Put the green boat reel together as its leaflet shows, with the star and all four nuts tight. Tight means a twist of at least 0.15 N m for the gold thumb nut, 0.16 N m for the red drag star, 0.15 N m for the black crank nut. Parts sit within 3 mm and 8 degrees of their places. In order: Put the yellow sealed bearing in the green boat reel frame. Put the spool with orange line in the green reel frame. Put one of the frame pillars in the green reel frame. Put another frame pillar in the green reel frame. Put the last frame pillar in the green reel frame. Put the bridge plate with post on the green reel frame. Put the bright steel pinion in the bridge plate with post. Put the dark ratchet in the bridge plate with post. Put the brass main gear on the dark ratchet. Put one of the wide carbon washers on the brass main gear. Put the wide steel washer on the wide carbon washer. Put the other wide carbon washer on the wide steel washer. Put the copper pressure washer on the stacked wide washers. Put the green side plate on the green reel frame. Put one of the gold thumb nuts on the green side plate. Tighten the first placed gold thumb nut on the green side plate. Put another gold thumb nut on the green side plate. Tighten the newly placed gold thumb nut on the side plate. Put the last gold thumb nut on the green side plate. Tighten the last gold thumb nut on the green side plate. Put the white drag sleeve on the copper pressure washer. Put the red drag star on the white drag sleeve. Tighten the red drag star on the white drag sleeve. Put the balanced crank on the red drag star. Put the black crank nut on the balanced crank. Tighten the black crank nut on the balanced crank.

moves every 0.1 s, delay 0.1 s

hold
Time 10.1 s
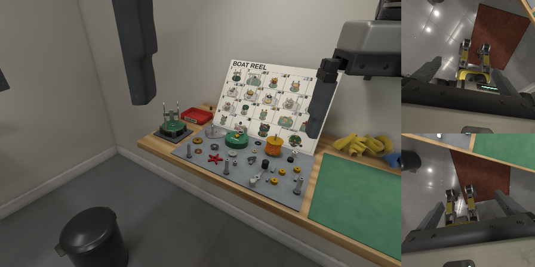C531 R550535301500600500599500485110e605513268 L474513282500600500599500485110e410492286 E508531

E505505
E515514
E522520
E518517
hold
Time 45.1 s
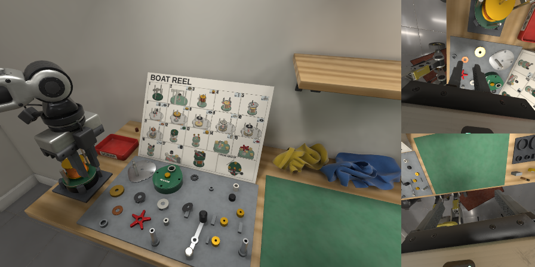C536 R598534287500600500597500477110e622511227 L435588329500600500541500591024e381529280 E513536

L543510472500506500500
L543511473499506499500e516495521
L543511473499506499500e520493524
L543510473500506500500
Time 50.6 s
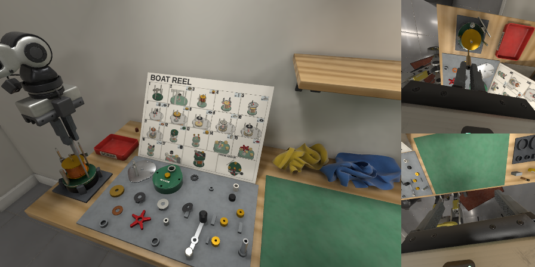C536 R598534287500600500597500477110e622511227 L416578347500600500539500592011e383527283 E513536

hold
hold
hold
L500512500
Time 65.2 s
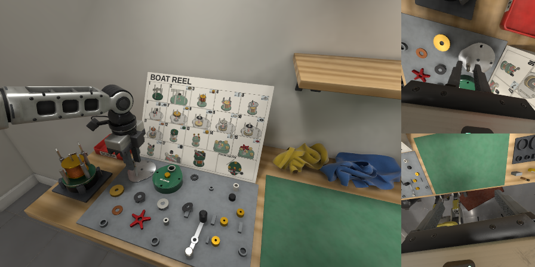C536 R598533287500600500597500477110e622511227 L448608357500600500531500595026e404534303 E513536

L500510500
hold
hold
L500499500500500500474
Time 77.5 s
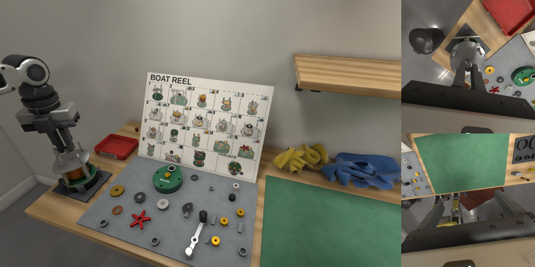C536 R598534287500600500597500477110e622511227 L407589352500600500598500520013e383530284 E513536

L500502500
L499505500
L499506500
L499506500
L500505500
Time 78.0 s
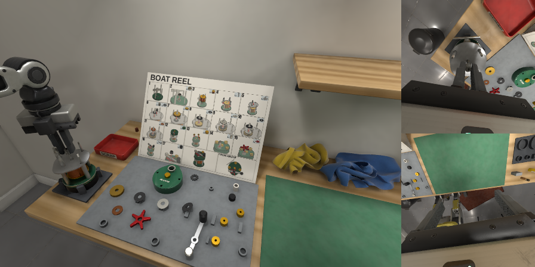C536 R598534287500600500597500477110e622511227 L407591352500600500598500521013e383530284 E513536

L500505500
L501506500
L500506500
L500505500
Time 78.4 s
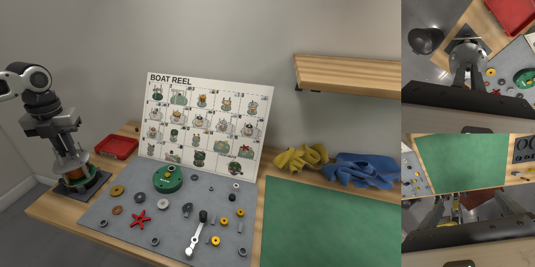C536 R598534287500600500597500477110e622511227 L407593352500600500598500521013e384531284 E513536

L500505500
L500506500
L500505500
L500503500
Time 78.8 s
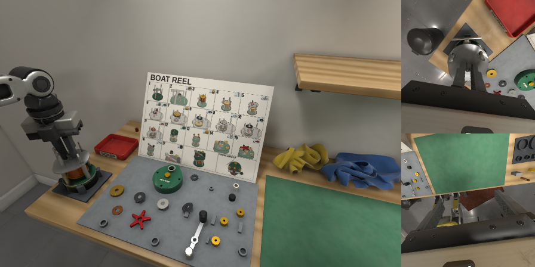C536 R598534287500600500597500477110e622511227 L407595352500600500598500521013e384532284 E513536

hold
hold
L500501500500500500515
L500501500500500500508
hold
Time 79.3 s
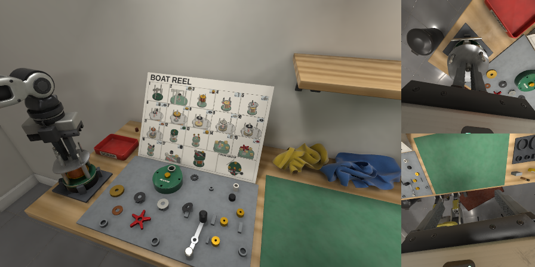C536 R598534287500600500597500477110e622511228 L407596352500600500598500521024e384532284 E513536

hold
L500492500
L499477500e500491499
L500463500
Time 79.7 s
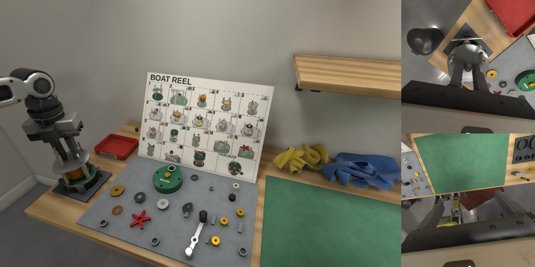C536 R598534287500600500597500477110e622511227 L407595352500600500598500521021e384532284 E513536

L502454500
L514460500500503500500
L532475501500508500500
L545493502499511501512
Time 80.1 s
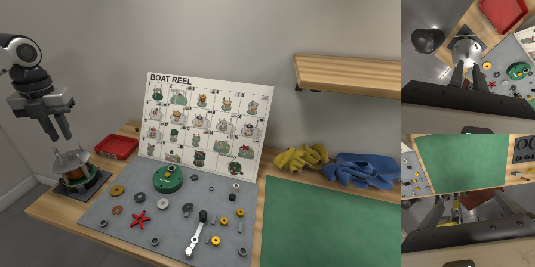C536 R598533287500600500597500477110e622511228 L409578352500600500598500519021e384527284 E513536

L551508502499512501500
L553516502500513500500e519496521
L553518502500513499500e521495521
L553516502500513499500
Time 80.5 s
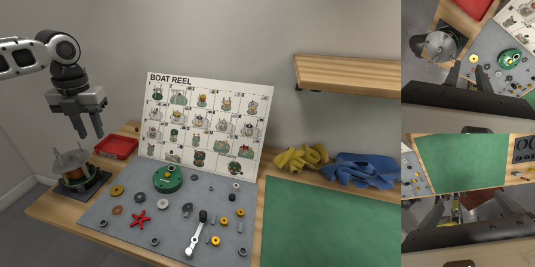C536 R598533287500600500597500477110e622511227 L431579352499600500600501501033e391525292 E513536

L553516502500513500500
L553516502500513500500
L553516502500513499500
L553516502501512499500
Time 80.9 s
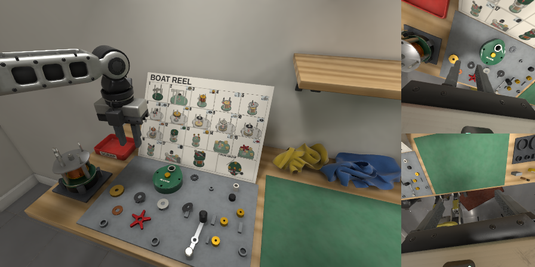C536 R598534287500600500597500477110e622511227 L454586353499600500598501481033e404525303 E513536

L553515502501512500500e539503520
L553515503500513500500e542504518
L553516502500513500500e543507515
L546519502500511499500e540511512
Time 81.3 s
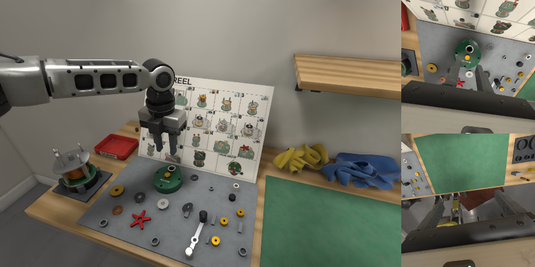C536 R598534287500600500597500477110e622511227 L478593354499600500592501462033e421527312 E513536

L533525501500508499500e529514507
L520529501501505500500
L508530501
L501528501
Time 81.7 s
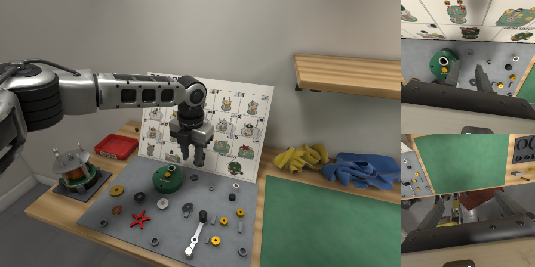C536 R598533287500600500597500477110e622511227 L493604354499600500587500450033e435533315 E513536

L499527500500500499500
L499520500
L500509500
hold
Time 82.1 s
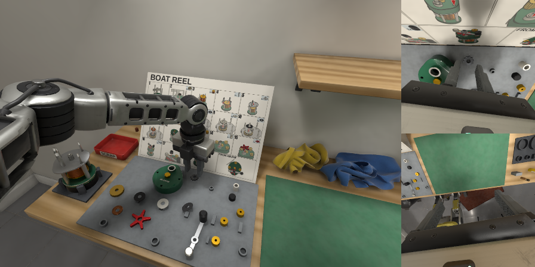C536 R598533287500600500597500477110e622511227 L494615354500600500587500450033e437539315 E513536

hold
hold
L500508501
L500515502
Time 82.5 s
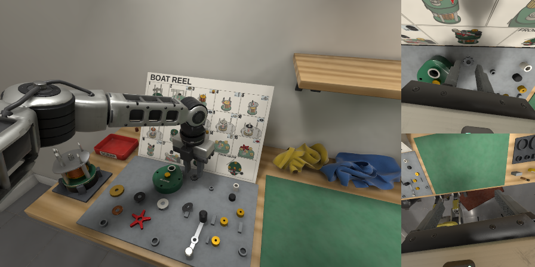C536 R598533287500600500597500477110e622511227 L494615354500600500586500450033e437539315 E513536

L500514501
L500508501
L500504500
hold
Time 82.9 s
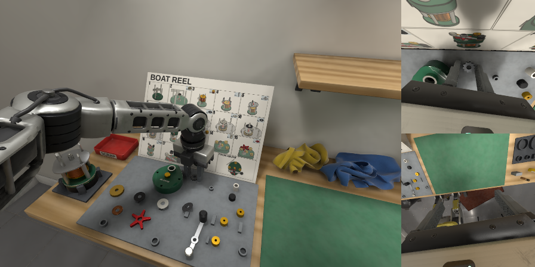C536 R598533287500600500597500477110e622511227 L494621355500600500587500450033e438543315 E513536

hold
L500500500500500500487
hold
hold
hold
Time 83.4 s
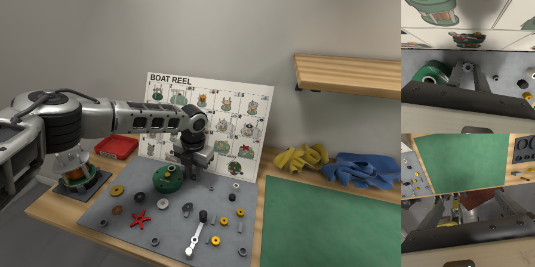C536 R598533287500600500597500477110e622511227 L494621355500600500587500450025e438543315 E513536

hold
L500500500500500500494
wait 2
L501486500e499489501
L501472500
L500459499
L497453499
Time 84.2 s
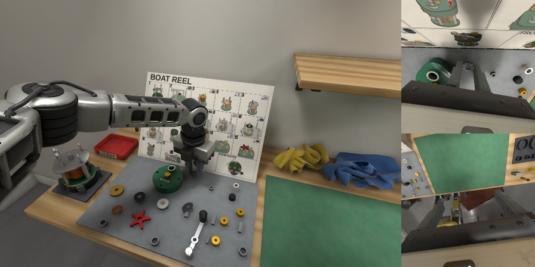C536 R598533287500600500597500477110e622511227 L494617355500600500586500450025e437539315 E513536

L488453498500497500500
L476459496500494500500e474476494
L462470495499491500500e465479490
L452481494499489500500
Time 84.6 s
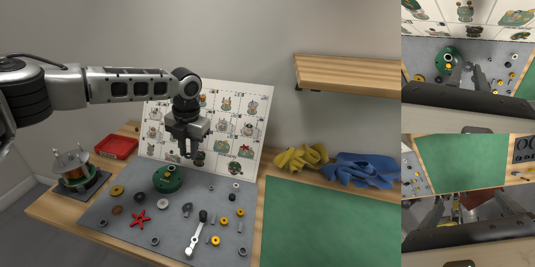C536 R598533287500600500597500477110e622511228 L489595354500600501589500454025e429528314 E513536

L448486494499488501500
L448487494500487501500
L448487494500487500500
L447487495500488500500
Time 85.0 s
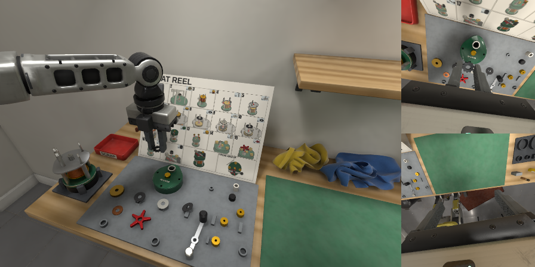C536 R598534287500600500597500477110e622511227 L466588351500600500596500471025e410525307 E513536

L447486495499488500500
L448487494499488500500e470496474
L449487494500488501500
L449487494500488501500
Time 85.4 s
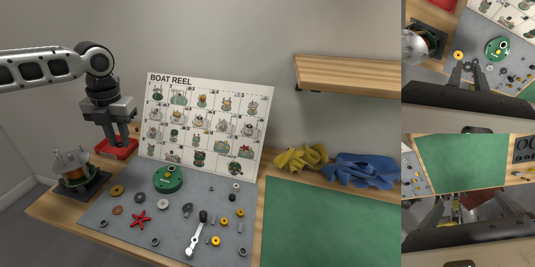C536 R598534287500600500597500477110e622511227 L446583349501600500599499487025e395524295 E513536

L448486494500487500500
L447486494500487500500
L448489494500488501500
L452494494499489501500
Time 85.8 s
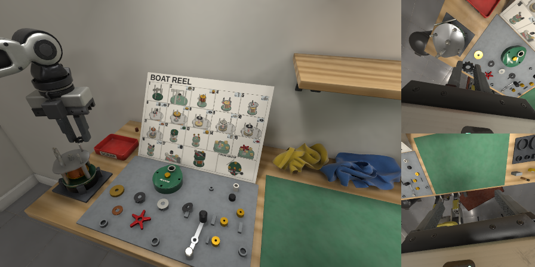C536 R598534287500600500597500477110e622511227 L423577347501600501600499506025e384526284 E513536

L467507496499492500500
L484518499500496500500
L494515500
hold
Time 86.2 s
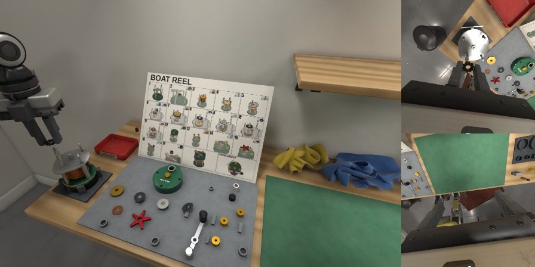C536 R598534287500600500597500477110e622511227 L405578345500600500598500521025e380529278 E513536

hold
hold
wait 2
L501504501
L500508501
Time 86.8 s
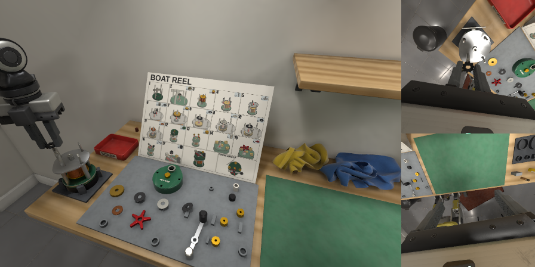C536 R598534287500600500597500477110e622511227 L405580345500600500598500521025e380529277 E513536

L500510501
L500509500
L500505500
hold
